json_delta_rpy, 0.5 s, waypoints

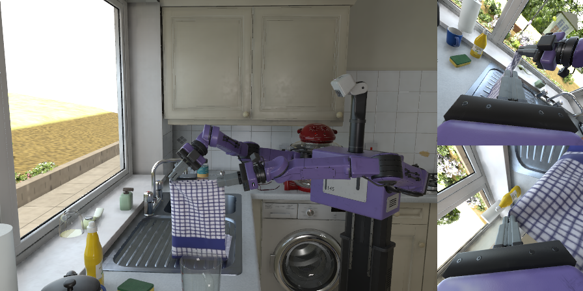R 794 -284 328, 77 -7 -64, -55 45 -70, 2. L 688 -152 317, 72 -67 -21, -54 -72 43, 3. Camera 1502 753 634, -66 -74 -15, -75 66 0

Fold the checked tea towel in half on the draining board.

{"right": {"position": {"x": -16.0, "y": -14.7, "z": -47.7}, "rotation": {"roll": -18.2, "pitch": 6.5, "yaw": 14.1}}, "left": {"position": {"x": -25.5, "y": -20.8, "z": -44.3}, "rotation": {"roll": 17.7, "pitch": -12.2, "yaw": -7.3}, "grip": 0.01}}
